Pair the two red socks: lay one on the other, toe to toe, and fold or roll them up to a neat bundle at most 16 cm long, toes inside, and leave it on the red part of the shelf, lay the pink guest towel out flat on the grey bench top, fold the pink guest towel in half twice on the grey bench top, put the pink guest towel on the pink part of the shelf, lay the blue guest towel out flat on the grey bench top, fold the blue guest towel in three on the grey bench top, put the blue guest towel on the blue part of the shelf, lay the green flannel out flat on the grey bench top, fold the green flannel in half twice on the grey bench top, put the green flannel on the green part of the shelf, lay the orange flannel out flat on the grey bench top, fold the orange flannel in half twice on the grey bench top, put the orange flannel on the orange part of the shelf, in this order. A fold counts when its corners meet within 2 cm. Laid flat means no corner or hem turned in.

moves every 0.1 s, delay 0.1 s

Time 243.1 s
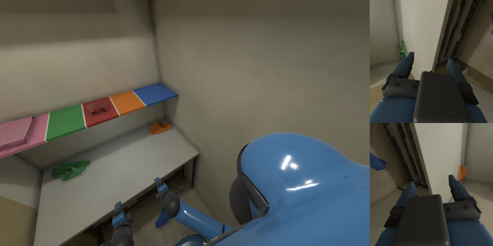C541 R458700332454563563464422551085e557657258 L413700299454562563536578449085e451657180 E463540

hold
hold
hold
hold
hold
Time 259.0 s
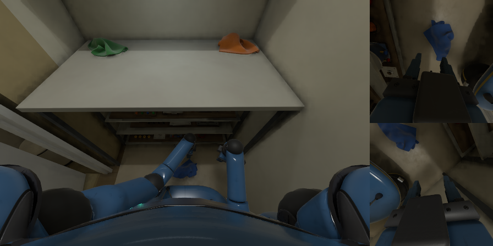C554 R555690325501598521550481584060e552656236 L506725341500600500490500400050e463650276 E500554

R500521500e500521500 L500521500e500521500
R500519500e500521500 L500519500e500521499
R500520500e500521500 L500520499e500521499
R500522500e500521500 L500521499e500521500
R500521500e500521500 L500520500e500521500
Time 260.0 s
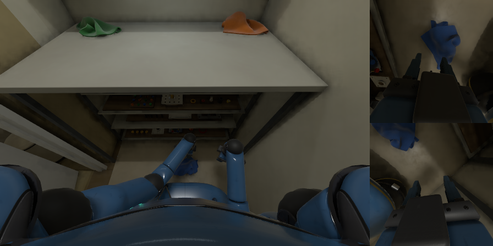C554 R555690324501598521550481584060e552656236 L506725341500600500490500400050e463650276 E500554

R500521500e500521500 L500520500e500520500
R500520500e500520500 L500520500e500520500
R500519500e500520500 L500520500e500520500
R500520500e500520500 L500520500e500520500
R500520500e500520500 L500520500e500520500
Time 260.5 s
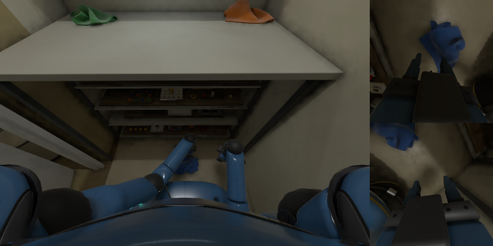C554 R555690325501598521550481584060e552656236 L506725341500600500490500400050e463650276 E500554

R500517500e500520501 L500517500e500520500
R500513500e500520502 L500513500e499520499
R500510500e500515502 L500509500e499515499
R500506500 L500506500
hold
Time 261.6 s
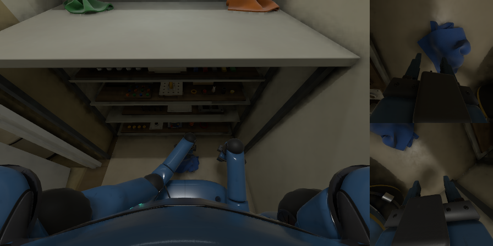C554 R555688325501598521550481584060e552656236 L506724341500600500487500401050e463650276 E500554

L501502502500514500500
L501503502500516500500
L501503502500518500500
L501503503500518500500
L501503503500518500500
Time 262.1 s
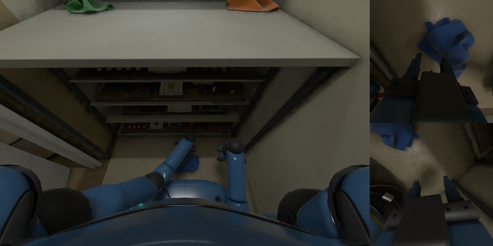C554 R555689325501598521550482584060e552656236 L507726342500600500459500409050e464649277 E500554

L501503503500518500500
L501503503500518500500
L501503502500517500500
L501503502500517500500
L501503503500518500500
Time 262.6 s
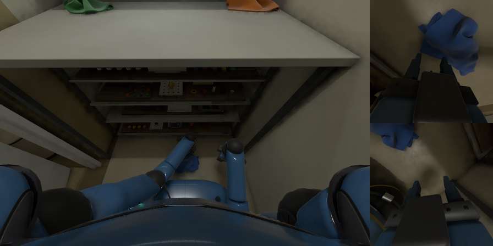C554 R555689325501598521550481584060e552656236 L507728344500600500431500428050e465648279 E500554

L501503503500518500500
L502503503501518500500
L502503502500518500500
L501503502500517500500
L501503503500517500504
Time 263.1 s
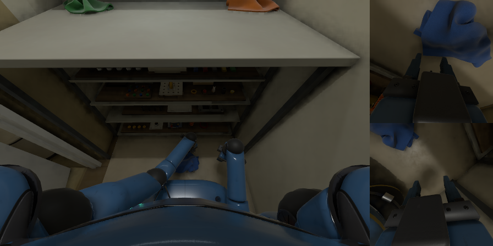C554 R555689325501598521550481584060e552656236 L508729345500600500410500456050e466647281 E500554

L501503503500518500500
L501503503500518500500
L500503502500518500500
L500503502500517500500
L501503502500516500497
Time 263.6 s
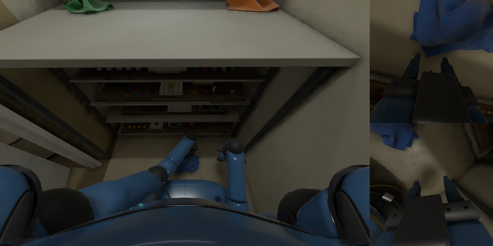C554 R555689325501598521550481584060e552656236 L508731347500600500401500488054e468645284 E500554

L501502502500515500500
L501502502500512500500
L501502501500509500500
L500503500
L500505500
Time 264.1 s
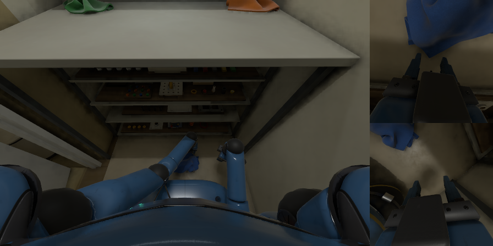C554 R555689325501598521550481584060e552656236 L509733347500600500401500511051e469644285 E500554

L500508500
L500510500
L500511501
L501512501
L501513500
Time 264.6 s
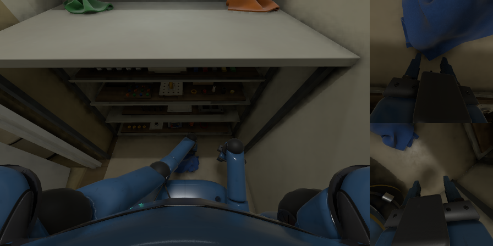C554 R555689325501598521550481584060e552656236 L509738348499600500401500511051e471642289 E500554

L500513500
L499512500
L500511500e505495508
L500509500
L500507499e505493508
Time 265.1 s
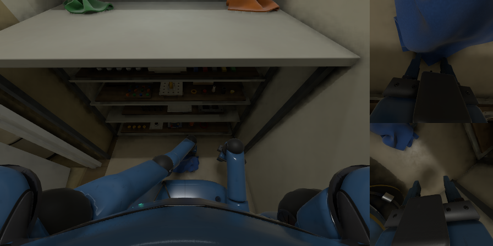C554 R555688325501598521550482584060e552656236 L509744347500600500401500511051e474637294 E500554

hold
hold
hold
hold
L500503499501500500495
hold
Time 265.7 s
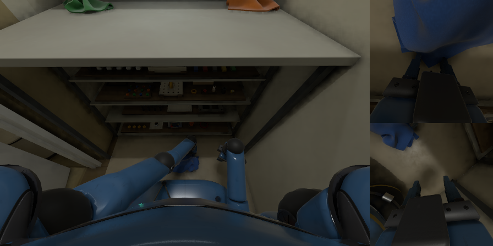C554 R555688325501598521550481584060e552656237 L509745348500600500401500511051e475636295 E500554

hold
hold
L498503499500500500497
hold
L498502499500500501496
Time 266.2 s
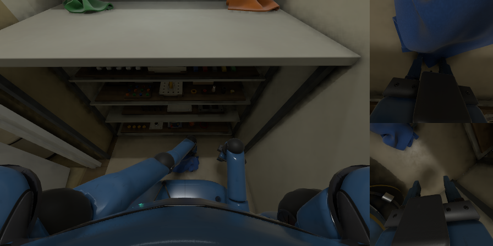C554 R555688325501598521550481584060e552656237 L509745348500600500401501511044e475636295 E500554

hold
L499503498500500500497
hold
L499502498500500500496
hold
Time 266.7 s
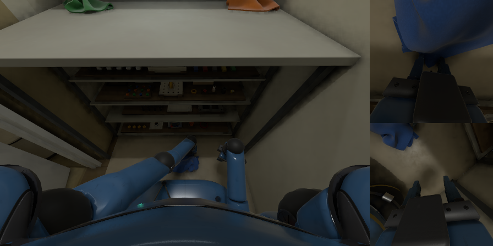C554 R555688325501598521550481584060e552656237 L509745348500600500401500511035e475636295 E500554

L499503498500500501497
hold
L498502498500500500495
hold
hold
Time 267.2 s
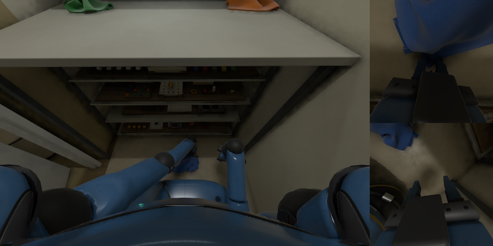C554 R555688325501598521550481584060e552656236 L509745348500600500401500511028e475636295 E500554

hold
L499503498500500501494
hold
L499502498500500500497
hold
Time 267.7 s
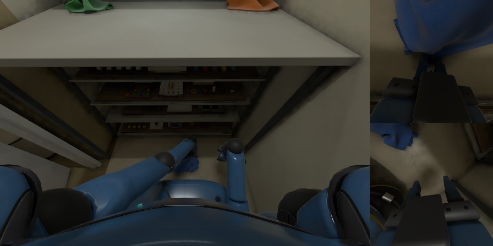C554 R555688325501598521550481584060e552656237 L509745348500600500401500511020e475636295 E500554

L498503498500500500495
hold
hold
hold
L498502498500500500494
hold
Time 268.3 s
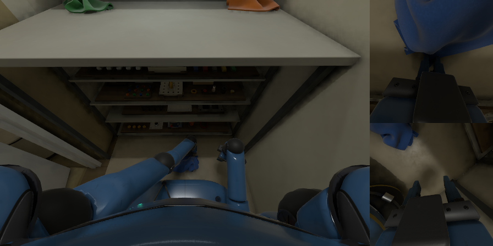C554 R555688325501598521550481584060e552656237 L509745348500600500401500511010e475637295 E500554

L499503498500500501497
hold
L499502498500500500497
hold
hold
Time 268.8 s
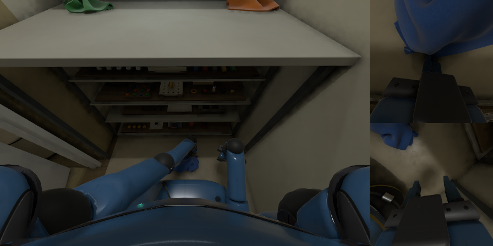C554 R555688325501598521550481584060e552656236 L509745348500600500401500511005e475637295 E500554

hold
hold
L499503498500500500508
hold
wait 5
L499498497
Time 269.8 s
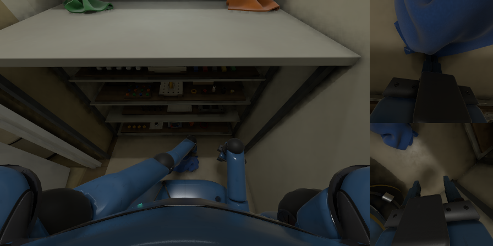C554 R555688325501598521550481584060e552656237 L509745348500600500401500511005e475637295 E500554

L500493496
L501487497
L501481497
L499479495499497500500
L497478495499494500500
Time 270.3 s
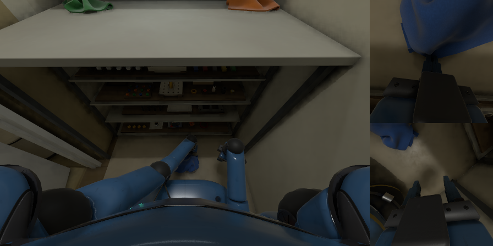C554 R555688325501598521550482584060e552656236 L509737346500600500400500509005e469644285 E500554

L497477494500493500500
L497478491500493500500
L496479490499493501500
L496481490499493501500
L496485492500494500500
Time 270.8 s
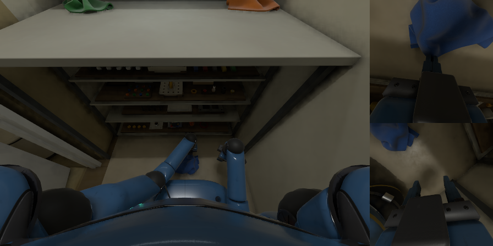C554 R555688325501598521550482584060e552656236 L507725342500600500400500496005e464649277 E500554

L497490493500496500500
L498495496
L500498499500499500500
L500500500
hold
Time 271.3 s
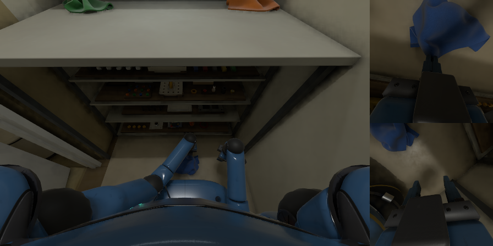C554 R555688325501598521550482584060e552656236 L506723340500600500400500492005e462650274 E500554

hold
hold
R498500499502499500500 L498496500502498500500
R497501498503498500505 L496491499504496499500
R496502498505496500500 L494486497506494498500
R495503498507495500504 L492482497508492498500
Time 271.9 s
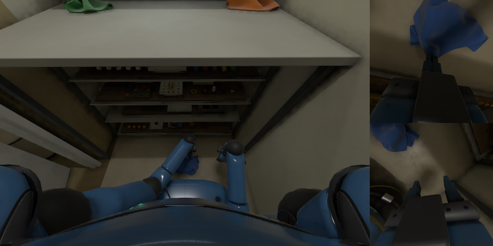C554 R554689324500597525547478585060e552655233 L505719339501600506401502487005e459652270 E500554

R493503496507495500500 L490480497509491498500
R493503496508494500500 L490478497509490498490
R493504497508494500500 L490478497510490498500
R492504497508494500503 L491479497510490498500
R492504497509494501500 L491479497510490498500
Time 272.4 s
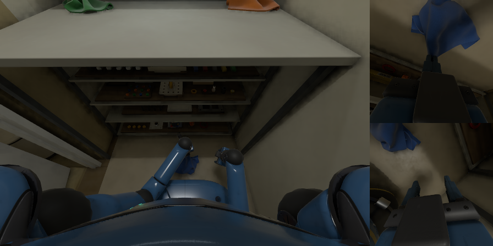C554 R550691322496592539538465586064e552653221 L500707338503597524405510470004e452655258 E500554

R493504497509494501505 L491479498510490498500
R494504497508495500500 L491480498509490498500
R493503497507495500500 L491481498508491498500
R495502498505496500500 L493485498507493499500
R497502498504498500500 L495489499505495499500
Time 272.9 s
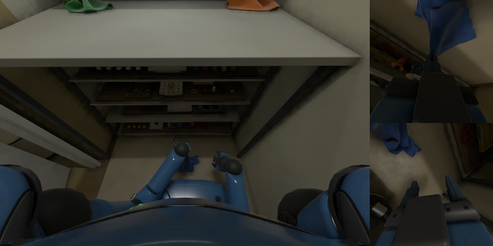C554 R547693321492586551530454583069e552649212 L495697336501592540412520457004e446656250 E500554

L497495499503497500500
R499500499501499500500
L500500500
hold
hold
R500498500 L500498500
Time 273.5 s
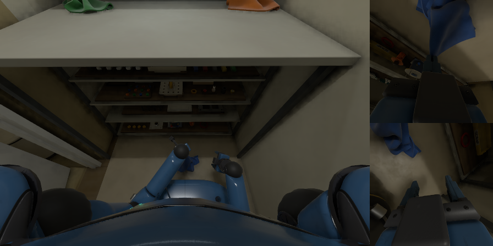C554 R546693320491585552529452583069e553648210 L494695336500591542413521455004e446656249 E500554

R500495500e500495501 L500495500e500494500
R500491500e500490501 L500491500e500489500
R500487500e500486501 L500487500e500486500
R500484500e500484501 L500484500e500483500
R500480500e500481501 L500480500e500481500
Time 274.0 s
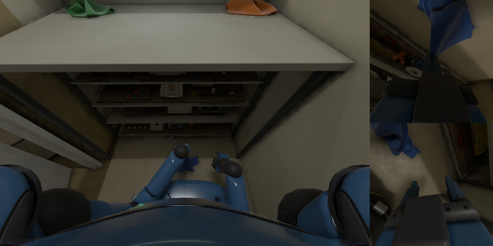C554 R546693320491585552529452583069e552649210 L494695336500591542413521455004e446656249 E500554

R500477500e500480501 L500477500e500480500
R500474500e500480501 L500474500e501480501
R500477500e500480501 L500477500e500480500
R500480500e500480501 L500479500e500480500
R500480500e500480500 L500480500e500480500
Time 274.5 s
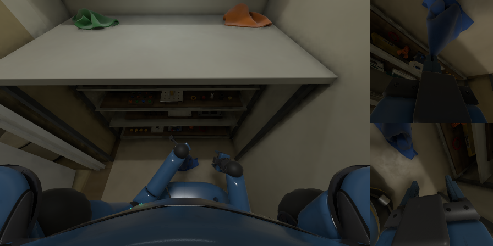C554 R546691321491585552529452583069e552649210 L494694336500591542413521455004e446656250 E500554

R500480500e500480500 L500479500e500480500
R500480500e500480500 L500479500e500480500
R500480500e500480500 L500480501e500480500
R500479500e500480500 L500480501e500480500
R500480500e500480500 L500480500e500480500
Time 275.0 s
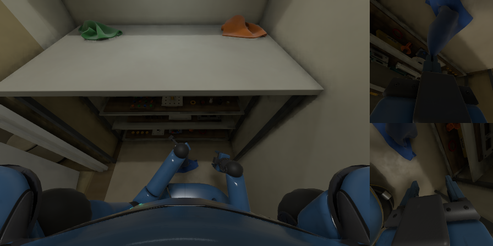C554 R546691321491585552529452583069e552649210 L494694336500591542413521455004e446656250 E500554

R500481500e500480500 L500481499e499480499
R500480500e500480500 L500480500e500480500
R500479500e500480500 L500479500e500480500
R500480500e500480500 L500480500e500480500
R500481500e500480500 L500481500e500480499
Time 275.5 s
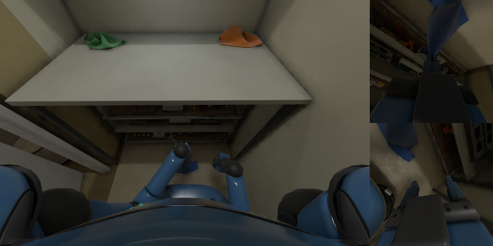C554 R546691321491585552529452583069e552649210 L494694336500591542413521455004e446656250 E500554

R500481500e500480500 L500481500e500480500
R500479500e500480500 L500479500e500480500
R500479500e500480500 L500479500e500480500
R500480500e500480500 L500480500e500480500
R500480500e500480500 L500479500e500480500
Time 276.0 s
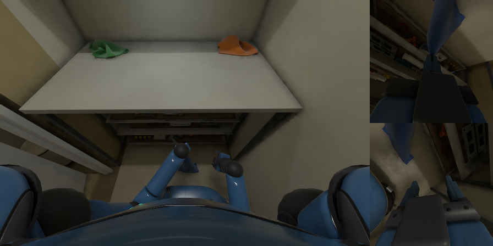C554 R546691321491585552529452583069e552649210 L494694336500591542413521455004e446656250 E500554

R500481500e500480500 L500480500e500480500
R500480500e500480500 L500480500e500480500
R500479500e500480500 L500479500e500480500
R500479500e500480500 L500479500e500480500
R500480500e500480500 L500480500e500480500
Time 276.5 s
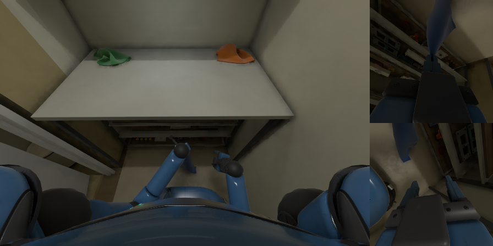C554 R546691321491585552529452583069e552649210 L494694336500591542413521455004e446656250 E500554

R500481500e500480500 L500481500e500480499
R500481500e500480500 L500480500e500480499
R500480499e500480500 L500479500e500480500
R500479499e500480500 L500479500e500480500
R500480500e500480501 L500480500e500480500
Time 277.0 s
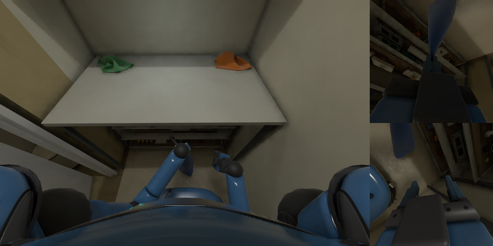C554 R546691320491585552529452583069e552649210 L494694336500591542413521455004e446656250 E500554

R500481500e500480501 L500481500e500480499
R500482500e500480500 L500482500e499480499
R500486500e500480500 L500486500e499480499
R500490500e500485500 L500490500e499485499
R500494500 L500494500
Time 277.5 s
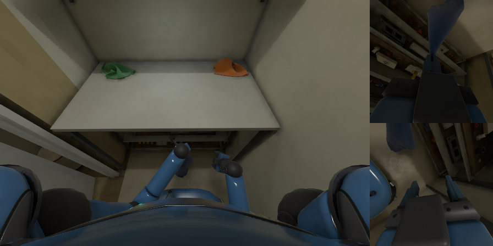C554 R546693321491585552529452583069e552649210 L494696336500591542413521455004e446656249 E500554

R500497500
L500498500
hold
hold
hold
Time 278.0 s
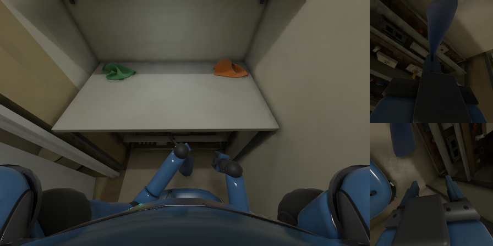C554 R546693320491585552529452583069e552649210 L494695336500591542413521455004e446656249 E500554

B498502500
B492507500
B483515500
B474524500
B467530500
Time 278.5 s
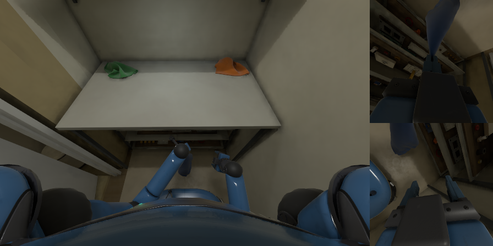C554 R546693320491585552529452583069e552648209 L494695336500591542413520455004e445656249 E500554

B464532500
B466531500
B470527500
B477521500
B485513500
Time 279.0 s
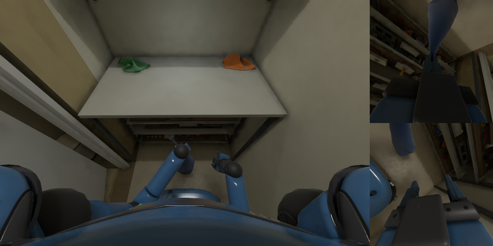C554 R547693321491585553529452583069e553649210 L494695337500591542413521456004e446656250 E500554

hold
hold
hold
hold
hold
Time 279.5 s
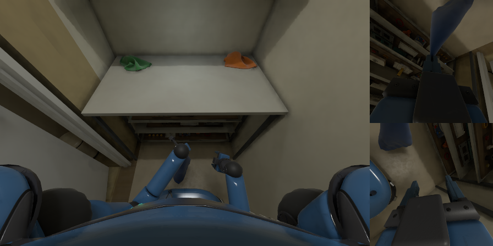C554 R546693320491585552529452583069e552648210 L494695336500591542413520455004e446656249 E500554

hold
hold
hold
R500498500 L500498500
R500495500e500495500 L500495500e500495500
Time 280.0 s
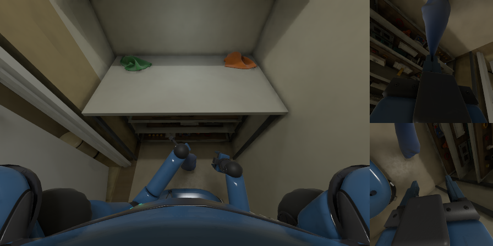C554 R546692320491585552529452583069e552649210 L494695336500591542413521455004e446656249 E500554

R500491500e500490500 L500491500e500490500
R500488500e500486500 L500487500e500486500
R500484500e500484500 L500483500e500484500
R500479500e500481500 L500479500e500481500
R500476500e500479500 L500476500e500479500
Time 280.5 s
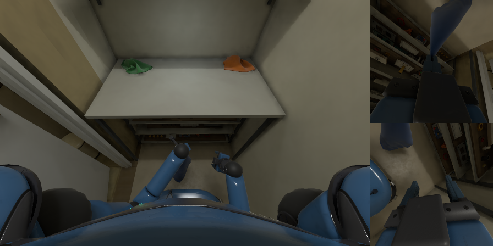C554 R546692321491585553529452583069e552649210 L494695336500591542413521455004e446656249 E500554

R500473500e500479500 L500473500e500479501
R500476500e500480500 L500476500e500479500
R500479500e500480500 L500478500e500480500
R500479500e500480500 L500479500e500480500
R500480500e500480500 L500481500e500480500
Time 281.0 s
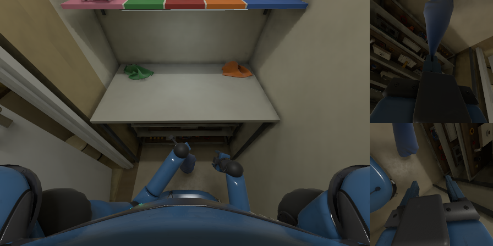C554 R546691321491585552529452583069e552649210 L494693336500591542413521455004e446656250 E500554

R500481500e500480500 L500481500e500480500
R500481500e500480500 L500480499e500480500
R500479500e500480500 L500479500e500480500
R500480499e500480500 L500480500e500480500
R500481500e500480500 L500480500e500480500
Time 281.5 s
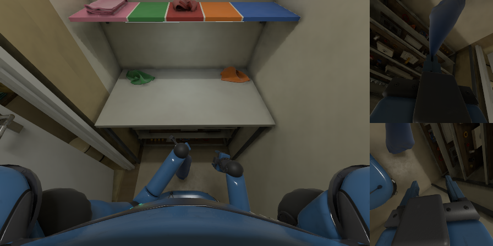C554 R546691321491585552529452583069e552649210 L494693336500591542413521455004e446656250 E500554

R500479500e500480500 L500479500e500480500
R500479500e500480500 L500479500e500480500
R500480500e500480500 L500480500e500480500
R500481500e500480500 L500481500e500480500
R500480500e500480500 L500480500e500480500
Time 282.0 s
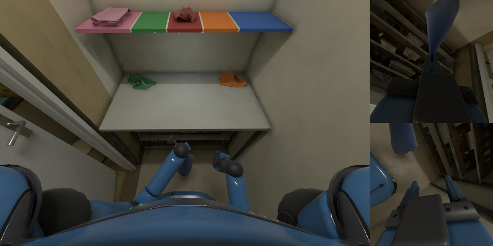C554 R546691321491585552529452583069e552649210 L494694336500591542413521455004e446656250 E500554

R500480500e500480500 L500480500e500480500
R500479500e500480500 L500479500e500480500
R500480500e500480500 L500480500e500480500
R500480500e500480500 L500480500e500480500
R500480500e500480500 L500480500e500480500
